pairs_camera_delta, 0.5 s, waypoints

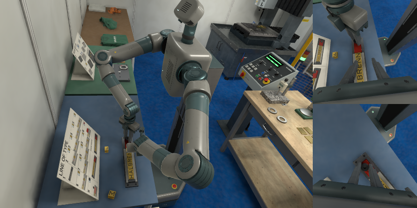R -186 225 1281, -15 75 64, 79 48 -38, 29. L -122 273 1162, -22 32 92, 97 -2 24, 54. Camera 1910, 14 -75 -64

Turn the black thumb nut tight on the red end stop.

R: position x=+0 y=+0 z=+0 rotation rx=-6.2 ry=+32.0 rz=+27.3 grip=-14 | L: position x=+0 y=+0 z=+0
